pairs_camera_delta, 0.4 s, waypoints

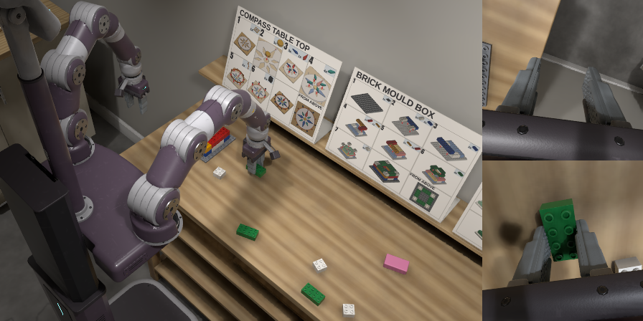R 49 20 1864, -1 66 75, -63 58 -52, 31. L -364 -190 1920, -2 67 74, -85 -41 34, 48. Base. Camera 1448, 2 -66 -75

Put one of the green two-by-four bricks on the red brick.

R: position x=-4 y=-23 z=-24 rotation rx=-0.2 ry=+8.9 rz=+10.8 grip=-30 | base forward=+0 left=+0 turn_left=+0.0
